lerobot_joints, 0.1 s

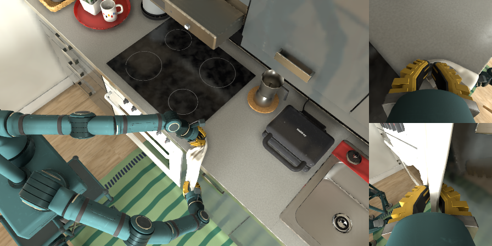R joints -110 -83 -143 55 14 64 50, 535 -457 705, 52 77 -36, 83 -56 1, 4. L joints -50 98 -52 28 62 35 149, 664 -387 919, 44 -53 -73, -77 -64 0, 6. Torso joints 107. Camera 170 -710 2226, 34 30 -89, 71 -71 3
{"right_j1.pos": -110.0, "right_j2.pos": -83.2, "right_j3.pos": -142.9, "right_j4.pos": 54.9, "right_j5.pos": 14.3, "right_j6.pos": 63.6, "right_j7.pos": 49.7, "right_grip.pos": 4, "left_j1.pos": -50.2, "left_j2.pos": 98.4, "left_j3.pos": -51.9, "left_j4.pos": 28.2, "left_j5.pos": 61.8, "left_j6.pos": 35.2, "left_j7.pos": 149.0, "left_grip.pos": 7, "t1.pos": 106.7}

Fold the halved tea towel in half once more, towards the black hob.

{"right_j1.pos": -107.9, "right_j2.pos": -83.1, "right_j3.pos": -141.0, "right_j4.pos": 57.2, "right_j5.pos": 11.9, "right_j6.pos": 62.6, "right_j7.pos": 50.2, "right_grip.pos": 6, "left_j1.pos": -49.8, "left_j2.pos": 99.0, "left_j3.pos": -52.4, "left_j4.pos": 27.3, "left_j5.pos": 61.4, "left_j6.pos": 35.4, "left_j7.pos": 149.7, "left_grip.pos": 8, "t1.pos": 105.5}
